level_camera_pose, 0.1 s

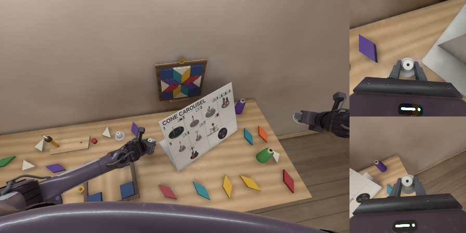R 547 571 395, 14 74 66, 98 0 -21, 32. L -135 809 391, 22 77 60, 94 0 -35, 34. Base. Camera 830, 0 82 57, 100 0 0
R637643349514574566598500479032 L466702348522577560594500465034 B500500500

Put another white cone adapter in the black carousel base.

R637643349514574566598500479000 L466702348522577560594500465000
